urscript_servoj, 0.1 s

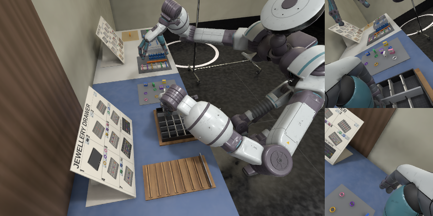R joints 114 52 -44 111 -115 103 -136, 746 -274 234, 0 0 -100, 100 0 0, 119, tips 21 -13 152, 30 130 154, 6 130 155. L joints 101 33 -48 93 93 -82 -34, 772 39 58, 0 -9 -100, -8 99 -9, 0, tips 22 -50 153, 25 -68 154, 9 -56 78. Torso joints 280. Base. Camera 966 719 742, -17 -71 -68, -96 28 -5
servoj([1.9810, 0.9075, -0.7616, 1.9338, -2.0153, 1.7896, -2.3757]) # right
rq_move(0) # right
set_thumb([0.021, -0.013, 0.152]) # right
set_index([0.030, 0.130, 0.154]) # right
set_middle([0.006, 0.130, 0.155]) # right
servoj([1.7677, 0.5685, -0.8397, 1.6207, 1.6267, -1.4362, -0.5854]) # left
rq_move(255) # left
set_thumb([0.022, -0.050, 0.153]) # left
set_index([0.025, -0.068, 0.154]) # left
set_middle([0.009, -0.056, 0.078]) # left
set_torso([0.280])
set_base([0.000, 0.000, 0.0000])

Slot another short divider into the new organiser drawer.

servoj([1.7613, 0.5723, -0.8405, 1.6266, 1.6272, -1.4367, -0.5828]) # left
rq_move(254) # left
set_thumb([0.023, -0.060, 0.150]) # left
set_index([0.027, -0.058, 0.151]) # left
set_middle([0.009, -0.055, 0.079]) # left
set_base([0.000, 0.000, -0.0001])
